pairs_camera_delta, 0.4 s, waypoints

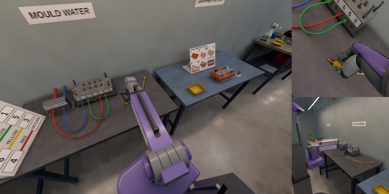R -156 47 906, 16 87 46, -64 -26 72, 11, tips 14 32 122, 24 59 122, 6 58 123, -8 29 64, -17 31 56. Base. Camera 808, 0 -67 -75

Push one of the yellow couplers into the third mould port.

position x=-75 y=+16 z=-14 rotation rx=+0.8 ry=+14.5 rz=+17.1 grip=-11 thumb thumb_x=+2 thumb_y=+17 thumb_z=-6 index index_x=-2 index_y=-7 index_z=-2 middle middle_x=+0 middle_y=-8 middle_z=-4 ring ring_x=+0 ring_y=-1 ring_z=-1 little little_x=+0 little_y=+0 little_z=+1
